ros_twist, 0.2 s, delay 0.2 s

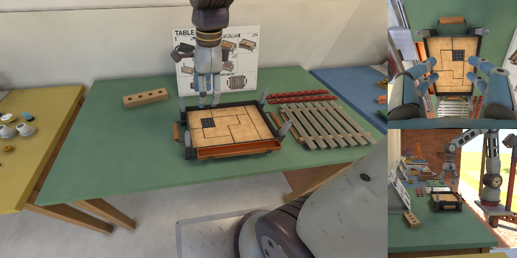R 688 93 211, 0 0 -100, 100 0 0, 60, tips 18 -38 146, 18 38 146, -18 38 146, -18 -38 146. Base. Camera 308 180 503, 65 -9 -76, -14 -99 0

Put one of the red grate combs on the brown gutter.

twist: {linear: {x: 0.000, y: 0.000, z: 0.000}, angular: {x: 0.00, y: 0.00, z: 0.00}}
gripper: {position: 0.060}
thumb: {thumb_x: 0.000, thumb_y: 0.000, thumb_z: 0.000}
index: {index_x: 0.000, index_y: 0.000, index_z: 0.000}
middle: {middle_x: 0.000, middle_y: 0.000, middle_z: 0.000}
ring: {ring_x: 0.000, ring_y: 0.000, ring_z: 0.000}
cmd_vel: {linear: {x: 0.003, y: -0.264}, angular: {z: 0.01}}
